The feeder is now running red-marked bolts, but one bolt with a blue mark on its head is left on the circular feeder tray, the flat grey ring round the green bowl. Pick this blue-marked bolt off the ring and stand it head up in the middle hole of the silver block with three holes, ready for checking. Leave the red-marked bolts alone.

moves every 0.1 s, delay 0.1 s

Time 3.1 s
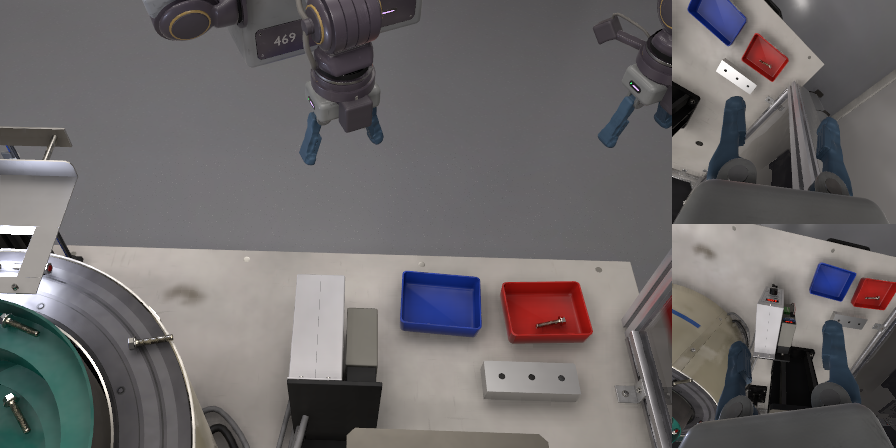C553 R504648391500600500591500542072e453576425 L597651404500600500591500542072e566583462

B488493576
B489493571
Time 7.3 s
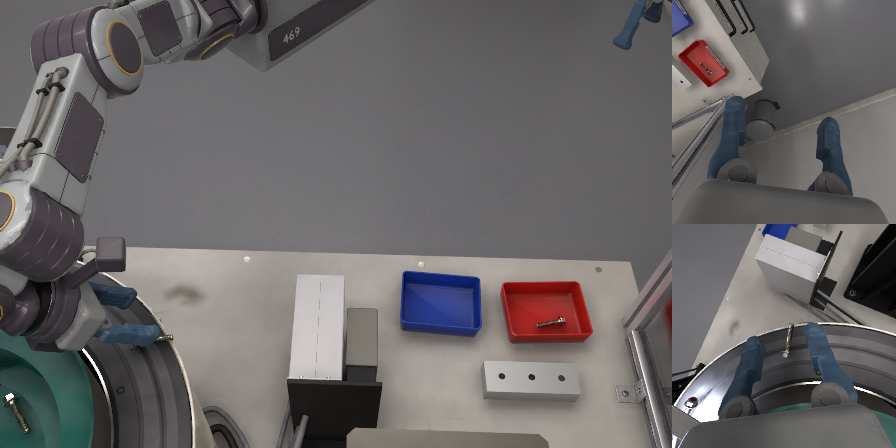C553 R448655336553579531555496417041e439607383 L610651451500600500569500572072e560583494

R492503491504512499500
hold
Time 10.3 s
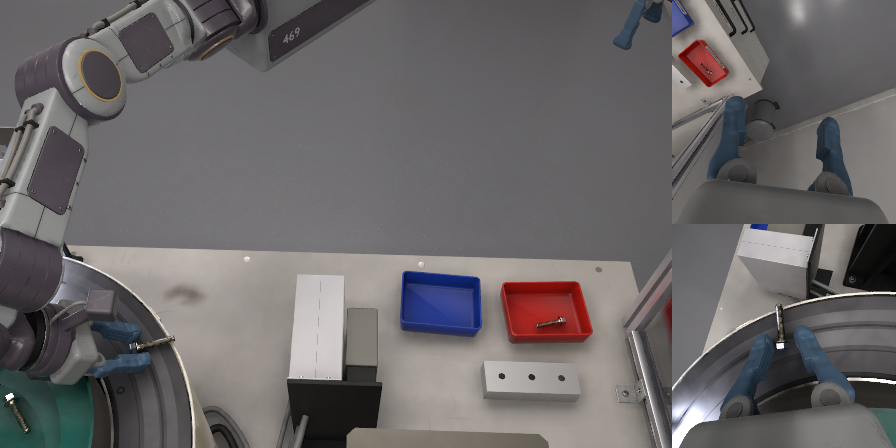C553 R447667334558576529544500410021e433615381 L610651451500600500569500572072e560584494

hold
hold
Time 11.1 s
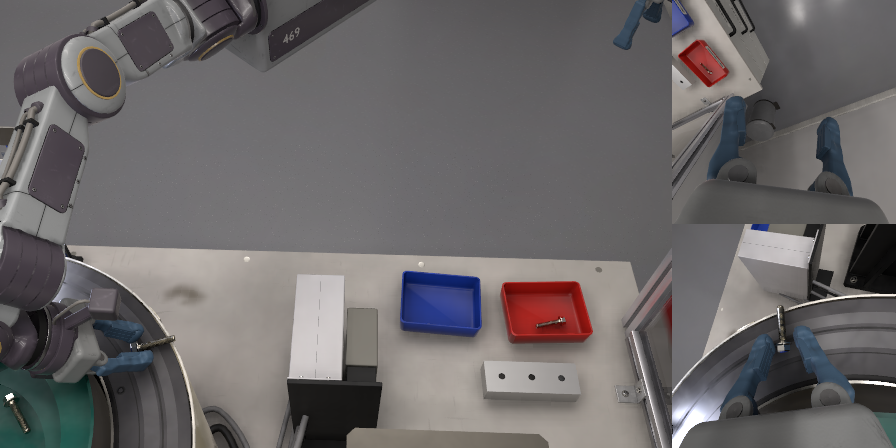C553 R447667334558576529544500410018e433615382 L610651451500600500569500572072e560584494

hold
hold
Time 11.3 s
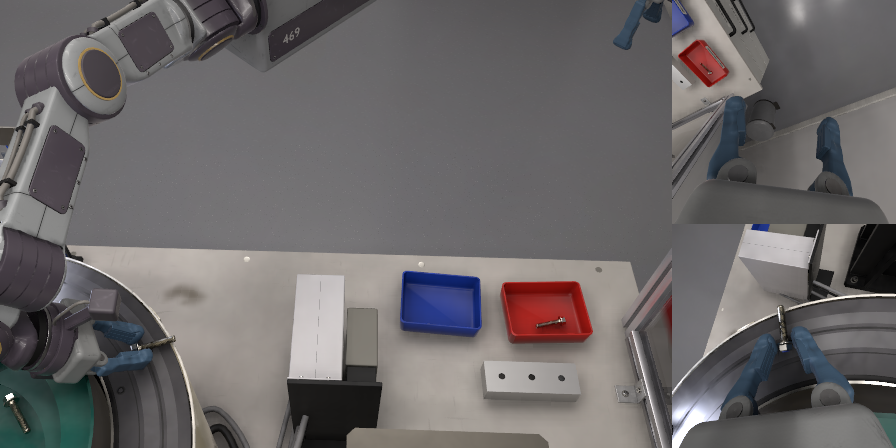C553 R447667334558576529544500410015e433615382 L610651451500600500569500572072e560584494

R500497500
R500491501
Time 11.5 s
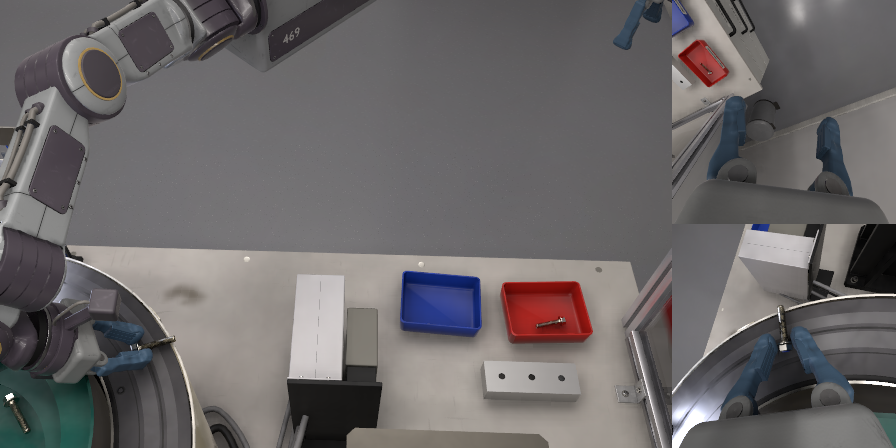C553 R447667334558576529544500410015e433615382 L610651451500600500569500572072e560584494

R500483501
R500477501
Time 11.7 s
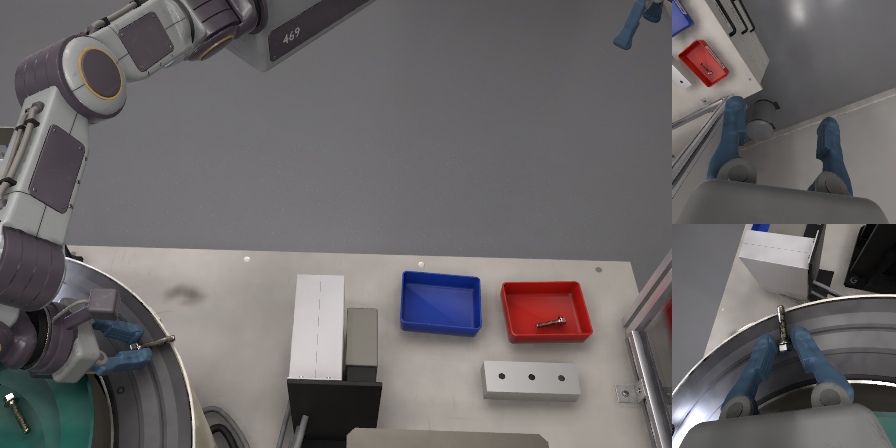C553 R447666334558576529544500410015e433615382 L610651451500600500569500572072e560584494

R500475501
R500478501
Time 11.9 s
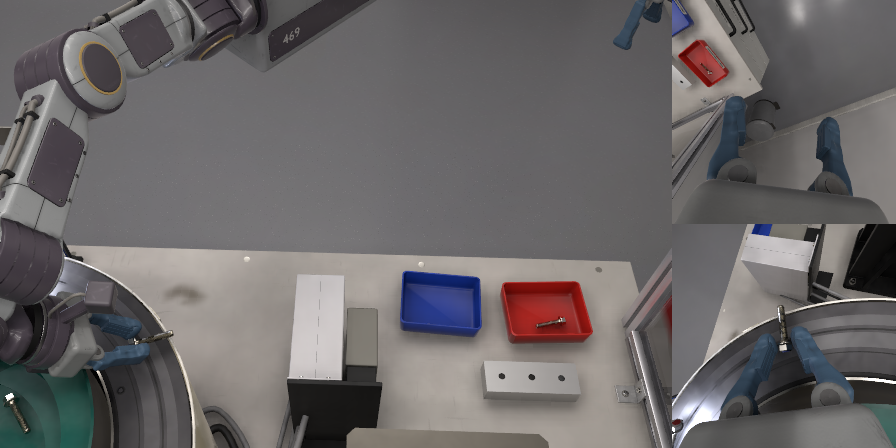C553 R447663335559576529544500410015e434613382 L610651451500600500569500572072e560584494

R501483501
hold
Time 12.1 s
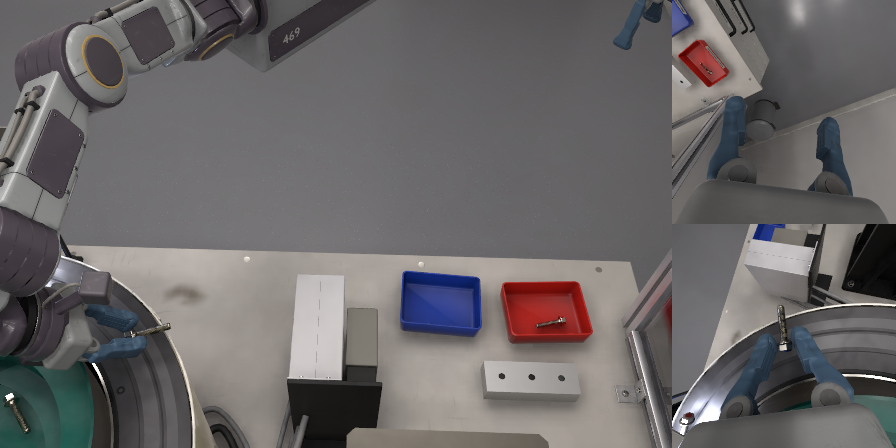C553 R447659335558576529544500410015e434611383 L610651451500600500569500572072e560584494

hold
hold
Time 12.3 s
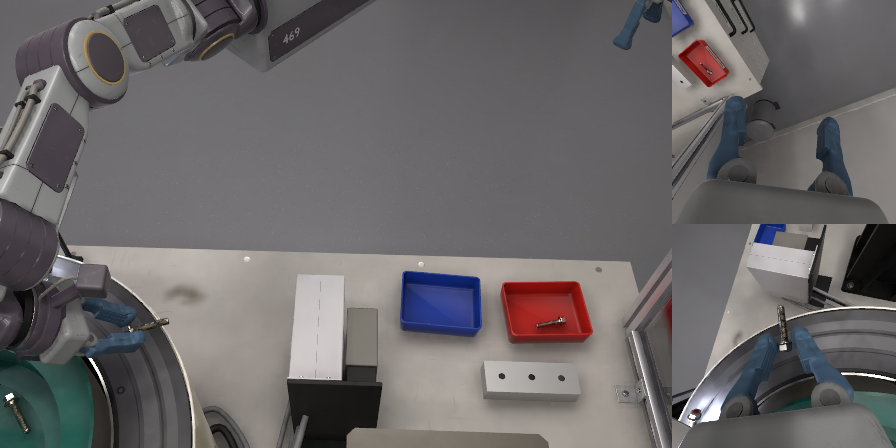C553 R447657335558576529544500410015e435610383 L610651451500600500569500572072e560584494

hold
hold
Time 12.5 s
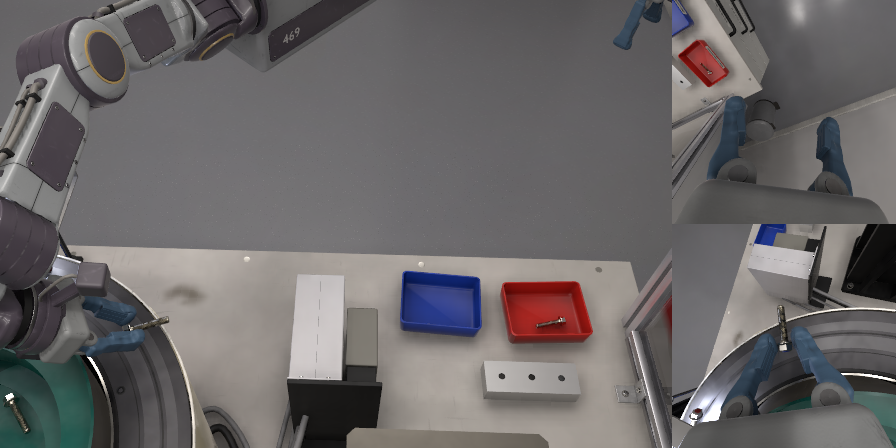C553 R447657335558576529544501410015e435610383 L610651451500600500569500572072e560584494

R511500502496497500500
R523499504493493501500
R539498507488489502500
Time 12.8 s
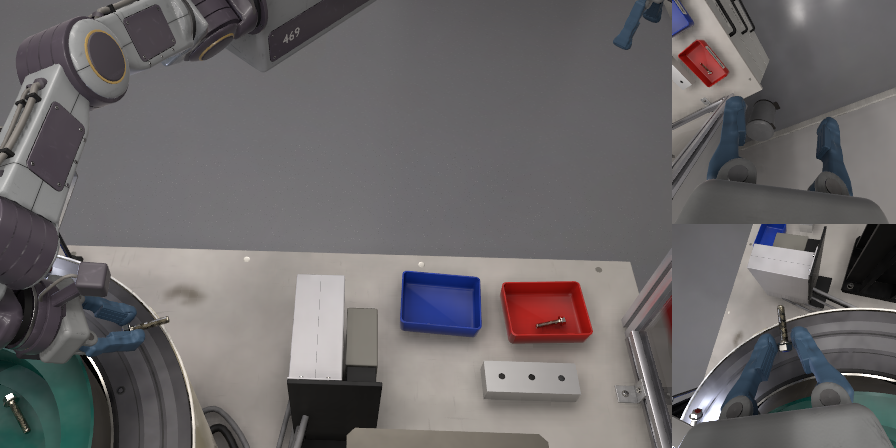C553 R448657335558576529545500411015e435610383 L610651451500600500569500572072e560584494

R552496510485485503500
R560496512482483504500
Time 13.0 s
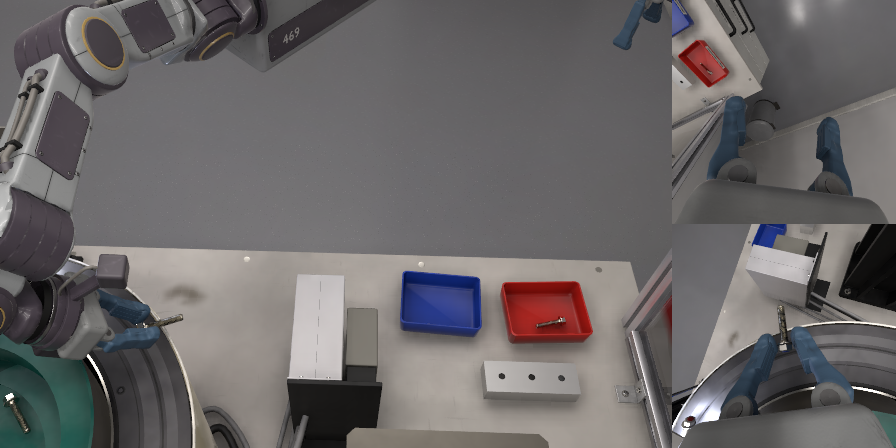C553 R453657336557578528549496413015e435607384 L610651451500600500569500572072e560584494

R564496512481482504500
R564498512480482504500
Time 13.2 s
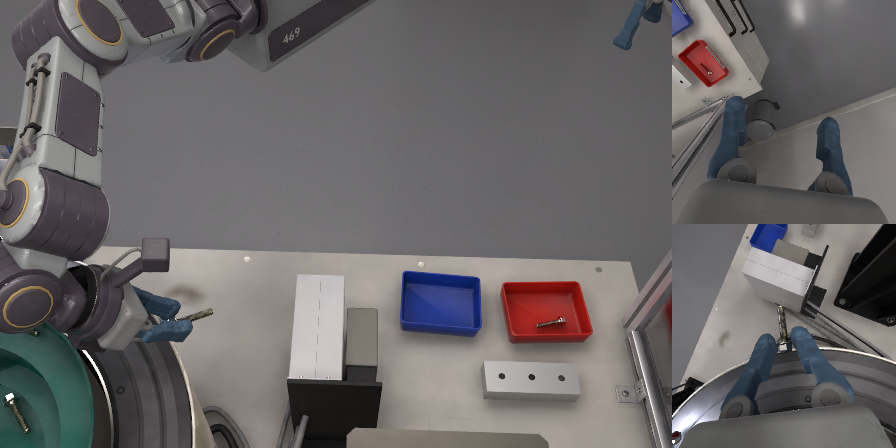C553 R461657337553581526556490418015e435604386 L610651451500600500569500572072e560584494

R564500511480482503500
R564502510480482503500
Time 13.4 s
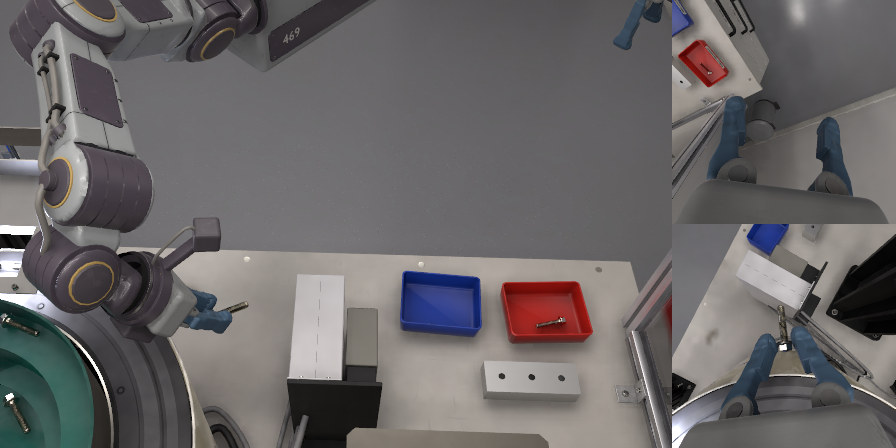C553 R471656339548585523564483425015e435602388 L610651451500600500569500572072e560584494

R564504510480482503500
R565507511480482503500
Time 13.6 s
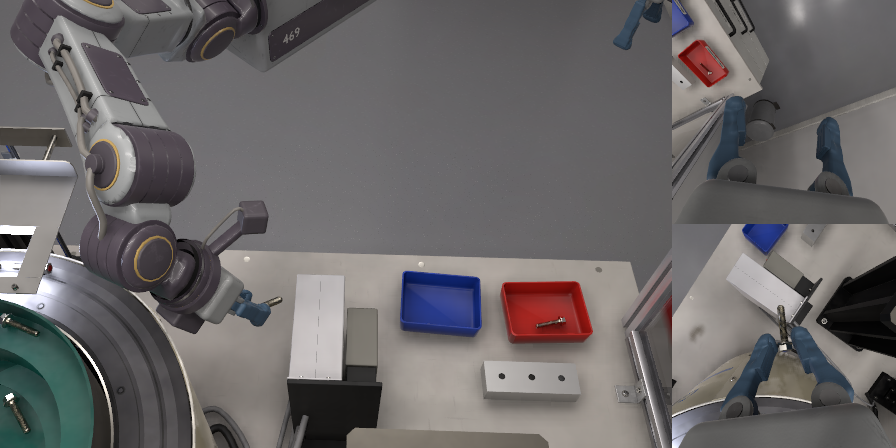C553 R481657341544588518572478434015e435601388 L610651451500600500569500572072e560584494

R565510513480482503500
R565513514481482503500
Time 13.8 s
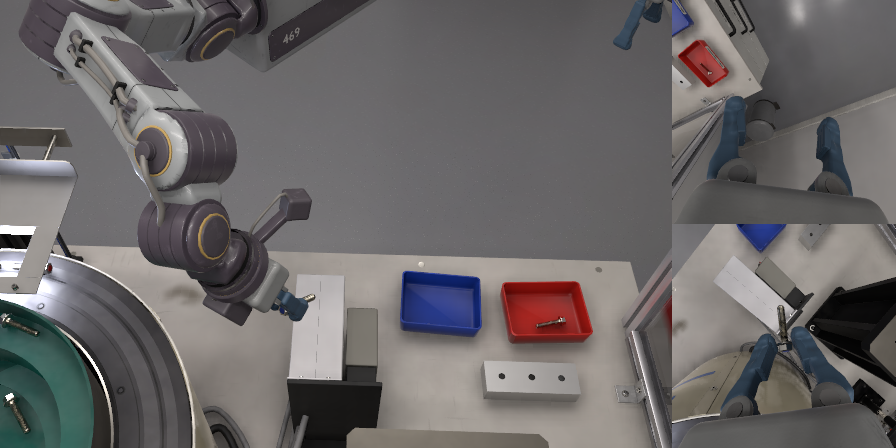C553 R490658342541590513578473444015e438600388 L610651451500600500569500572072e560584494

R564515514481482502500
R562518514481482502500
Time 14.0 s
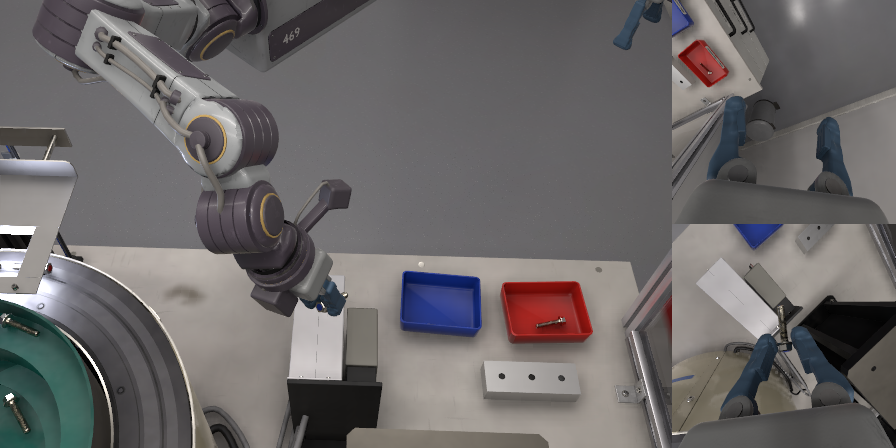C553 R500659344538592507584470455015e442599387 L610651451500600500569500572072e560584494

R560520513481482502500
R559521512481482503500
